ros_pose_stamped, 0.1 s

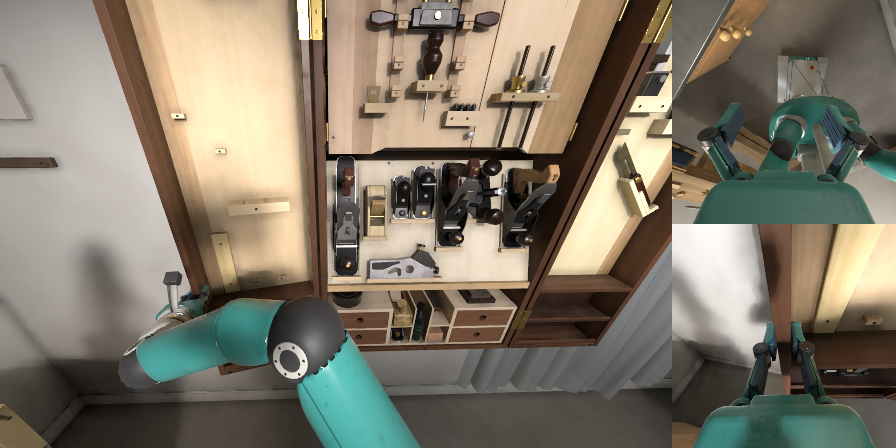R 693 -151 1135, 82 -51 -25, -53 -85 0, 16. L 415 197 1230, 0 0 -100, 0 -100 0, 96. Camera 124 -67 1540, 63 -66 -42, -73 -69 0
right_pose: {position: {x: 0.6927, y: -0.1510, z: 1.1348}, orientation: {x: 0.759, y: -0.218, z: 0.590, w: 0.168}}
right_gripper: {position: 0.0158}
left_pose: {position: {x: 0.4146, y: 0.1969, z: 1.2301}, orientation: {x: 1.000, y: 0.000, z: -0.001, w: 0.000}}
left_gripper: {position: 0.0960}

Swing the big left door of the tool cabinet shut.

right_pose: {position: {x: 0.6572, y: -0.1288, z: 1.1340}, orientation: {x: 0.774, y: -0.169, z: 0.597, w: 0.127}}
right_gripper: {position: 0.0099}
left_pose: {position: {x: 0.4144, y: 0.1971, z: 1.2302}, orientation: {x: 1.000, y: 0.000, z: 0.000, w: 0.000}}
